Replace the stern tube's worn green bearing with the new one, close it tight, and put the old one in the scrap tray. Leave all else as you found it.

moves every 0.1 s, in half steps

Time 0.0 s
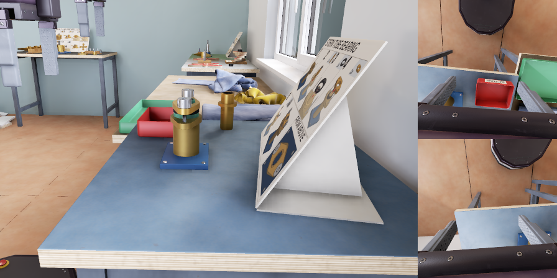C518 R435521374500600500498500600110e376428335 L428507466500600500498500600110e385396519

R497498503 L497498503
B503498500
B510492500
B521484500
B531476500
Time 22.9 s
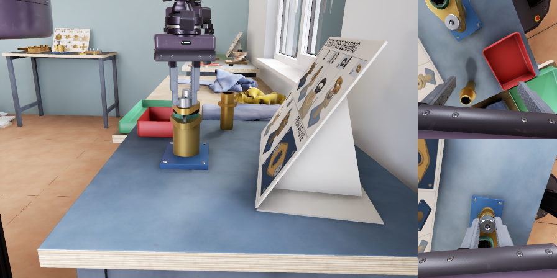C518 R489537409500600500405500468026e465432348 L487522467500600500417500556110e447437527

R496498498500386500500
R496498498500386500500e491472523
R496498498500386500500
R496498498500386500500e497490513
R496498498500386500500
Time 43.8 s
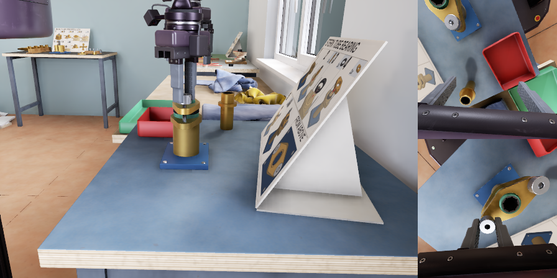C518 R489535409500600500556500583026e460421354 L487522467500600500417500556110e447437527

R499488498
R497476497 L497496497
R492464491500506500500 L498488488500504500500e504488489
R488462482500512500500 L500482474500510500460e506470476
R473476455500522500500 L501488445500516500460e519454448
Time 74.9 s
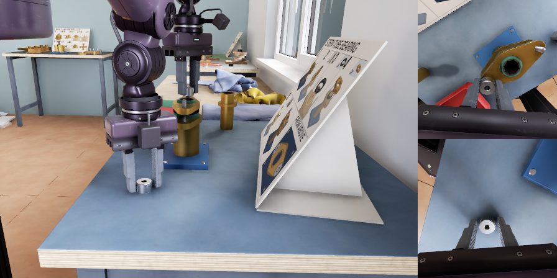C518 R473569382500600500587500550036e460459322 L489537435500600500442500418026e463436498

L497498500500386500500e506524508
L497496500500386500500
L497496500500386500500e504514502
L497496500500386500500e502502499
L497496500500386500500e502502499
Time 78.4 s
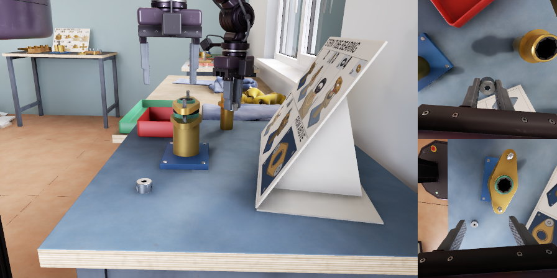C518 R483527406500600500598500522076e463432342 L516549457499600500565501576026e466448501

R527514576500526500500 L518578516500512497500e514566489
R520522559502524499500 L509564508502508499500e511556488
R510522534502518499500 L501542502500504500500
R503518513502512499500 L497526497
R500510503 L497516497
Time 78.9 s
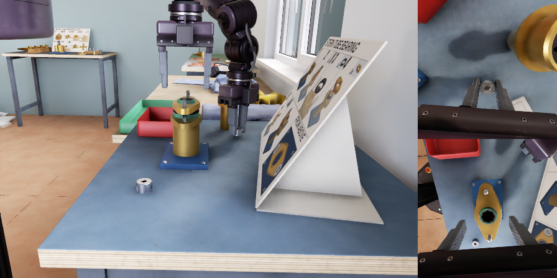C518 R489532422500600500600500500076e468436356 L521568460500600500571500571026e468460499

L499510498
L497506500
hold
hold
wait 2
R497500497
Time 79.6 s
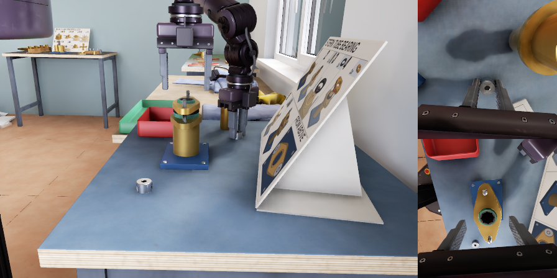C518 R489532423500600500600500500076e468436356 L521569460500600500571500571026e468461498

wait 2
R499498498
hold
R499500498 L496500498500500500510
R499508498
R498520501
R498528501 L497500500
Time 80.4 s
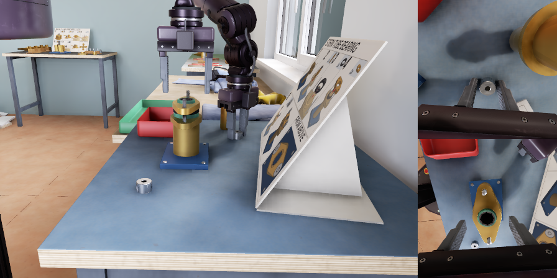C518 R489535422500600500600500500076e469438356 L520570460500600500571500571036e468461498

R497532500
R497526500
R497518500
R499508498
hold
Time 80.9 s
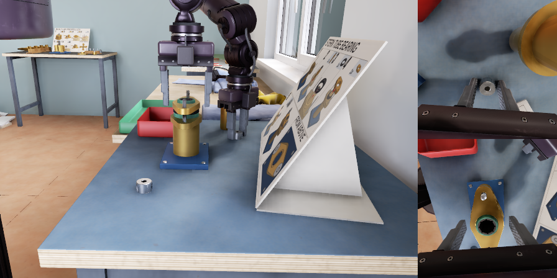C518 R489541423500600500600500500076e470441357 L521570460500600500571500571036e468461498

hold
R497500500500502500460
R497500500500502500460
R497500500500500500460
hold
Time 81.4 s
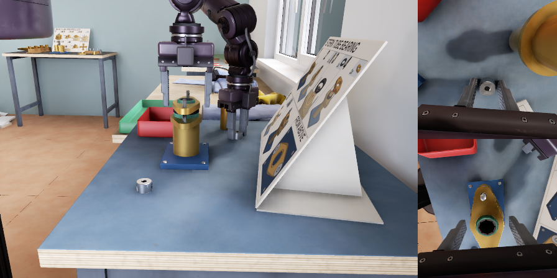C518 R489541423500600500600500499076e470441357 L521570460500600500571500571036e468461498

hold
R497498497500500500460
R499498498500500500490
R499498498500500500490
R499498498500500500490
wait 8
L497498497
hold
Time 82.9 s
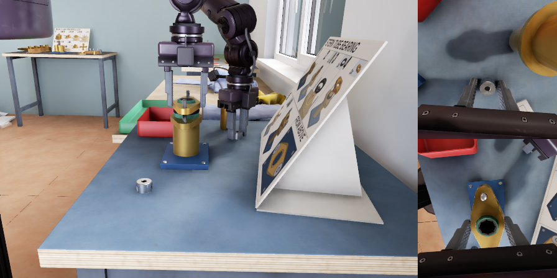C518 R489541423500600500600500499059e470442357 L521570460500600500571500571036e468461498

hold
hold
R499488498
R499478498
R497468500
R497464497 L496494498
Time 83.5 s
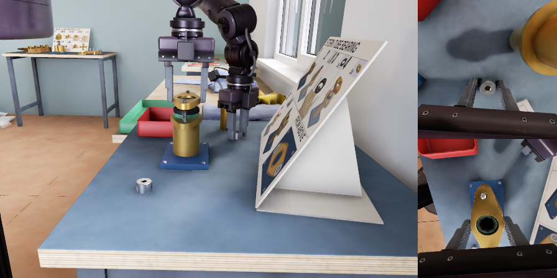C518 R489539423499600500600501499059e469440357 L521570460500600500571500571036e468461498

R497460497 L497484500
R503460495 L497470500
R522460482 L496452498
R544460466 L493436495500500500522
R564466452 L487420487
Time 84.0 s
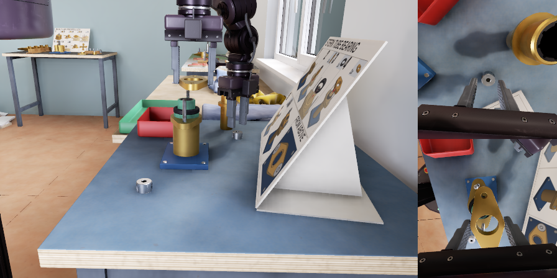C518 R495527419500600500600500499059e467435354 L520560460500600500571500571036e467455501

R572478443 L481408477e491448502
R578486441 L472408469
R576494442 L461414457
R564504449 L454426447
R551512461 L447438440
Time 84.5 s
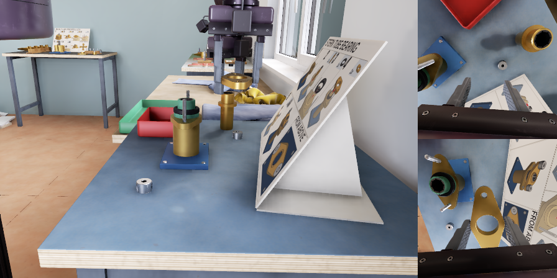C518 R516525404499600500600501499059e466435351 L512536450500600500571500571058e464443502

R532516476 L441450432e499464470
R512514490 L437462427e498458460
R501508494 L435474424e502474459
L434488427
R496496501 L445504437
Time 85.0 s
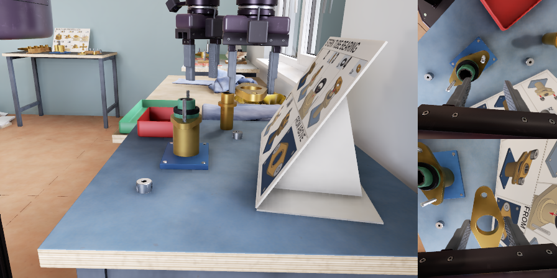C518 R520529400500600500600500499059e467437351 L495528430500600500571500571058e464435494

R497496503 L455516449
L472520469
L487518487
L493512498
hold
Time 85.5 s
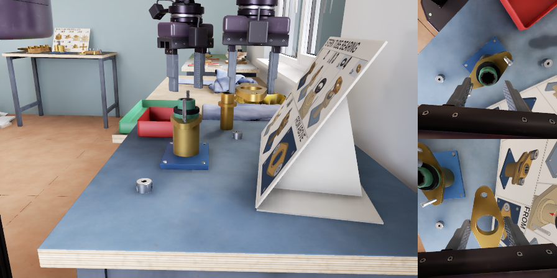C518 R520529400499600500600501499059e467437352 L489532422500600500571500571058e466438488

hold
hold
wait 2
R497496503
L498498504
hold
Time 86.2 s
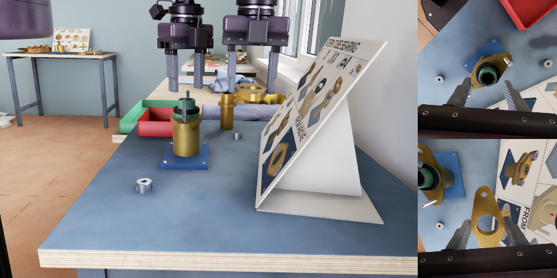C518 R520529400500600500600500499059e467437352 L489532422500600500571500571058e466438489

hold
hold
L497508500
L497520500
L498528501
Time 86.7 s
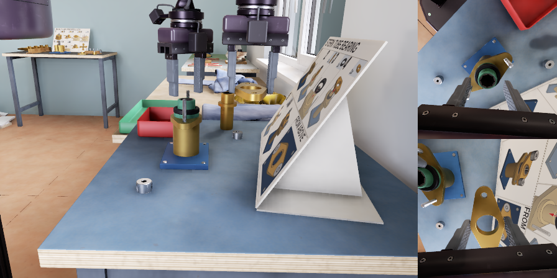C518 R520529400500600500600500499059e467437352 L489535422500600500571500571058e467439489

L498532501
L497526500
L496518501e504508492
Le501500492
L497500500
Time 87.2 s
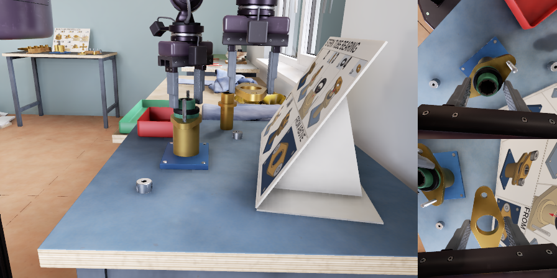C518 R520529400500600500600500499059e467437352 L489541422500600500571500571058e468442487

hold
L497498503500500500460
L497500503500500500460
L498500501502500499460
hold
hold
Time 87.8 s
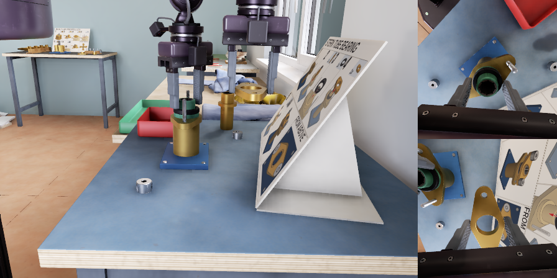C518 R520529400500600500600500499059e467437352 L489541422500600501571499571048e468442487

L497498500500500500460
L497498500500500500490
L497498500500500500490
L497498500500500500490
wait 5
L497484500
L497466500
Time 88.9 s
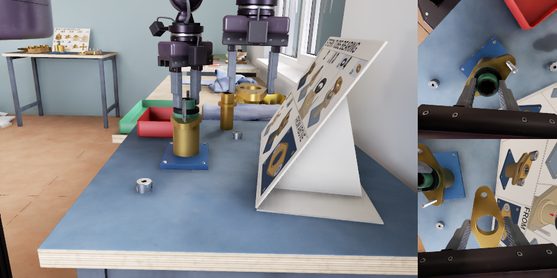C518 R520529400500600500600500499059e467437352 L489540422500600501571500571038e468442487

L498448501
L496438501499500498500e488468507
L496432501e480450501
L496430501e478446495
L498426501e479456499
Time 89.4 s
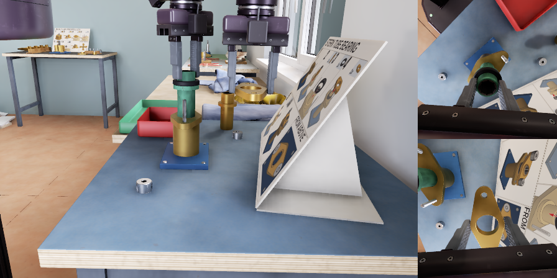C518 R520529400500600500600500499059e467437352 L489524423500600500571500571038e463431488

L498422504500502500500e474450500
L501410517500516500500e463438505
L504404533500532500500e456440516
L508426556500544500500e458458534
R496494501 L513460578500548500500e466476547
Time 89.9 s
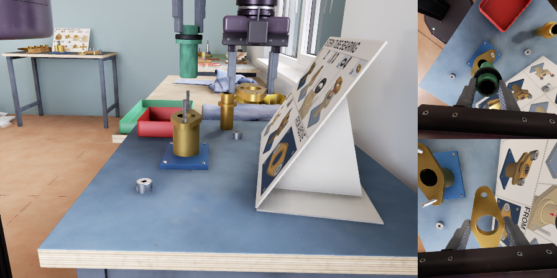C518 R520529400500600500600500499059e467437352 L491502430500600500585500553038e453416494

L516500591500548500500e475494554
L517532592500546500500
L515556587500542500500
L512568581502538499500
L510576572502536499500
